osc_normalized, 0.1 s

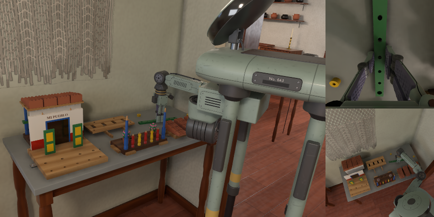R 642 -385 0, 0 0 -100, -85 52 0, 21. Base. Camera -108 941 590, 45 -83 -33, -86 -50 7

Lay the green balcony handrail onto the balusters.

[-0.007, 0.015, 0.040, 0.000, 0.000, 0.007, 1.00, 0.000, 0.000, 0.000]
